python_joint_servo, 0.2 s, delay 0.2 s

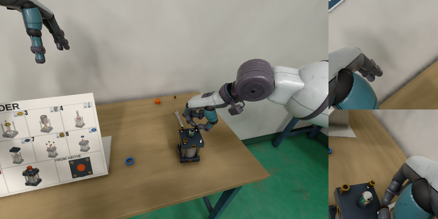R joints 115 67 -84 129 77 -57 20, 606 -167 979, 0 0 -100, 70 71 0, 0, tips 24 43 133, 27 70 136, 9 56 79. L joints 100 41 -24 106 53 -116 31, 741 306 1233, 0 0 -100, -100 0 0, 119, tips 21 14 152, 30 -130 154, 6 -130 154. Torso joints 398. Base. Camera 234 -8 1362, 79 -7 -61, -9 -100 0
right.servo_j([2.015, 1.165, -1.474, 2.248, 1.352, -0.993, 0.350])
right.gripper.move(0.000)
right.move_thumb(0.024, 0.043, 0.133)
right.move_index(0.027, 0.070, 0.136)
right.move_middle(0.009, 0.056, 0.079)
left.servo_j([1.739, 0.714, -0.412, 1.842, 0.928, -2.018, 0.545])
left.gripper.move(0.119)
left.move_thumb(0.021, 0.014, 0.152)
left.move_index(0.030, -0.130, 0.154)
left.move_middle(0.006, -0.130, 0.154)
torso.move(0.398)
base.move(0.000, 0.000, 0.000)

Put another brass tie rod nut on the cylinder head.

right.servo_j([2.010, 1.167, -1.475, 2.253, 1.345, -0.990, 0.354])
right.move_thumb(0.025, 0.052, 0.129)
right.move_index(0.028, 0.061, 0.131)
left.servo_j([1.739, 0.715, -0.411, 1.843, 0.929, -2.018, 0.546])
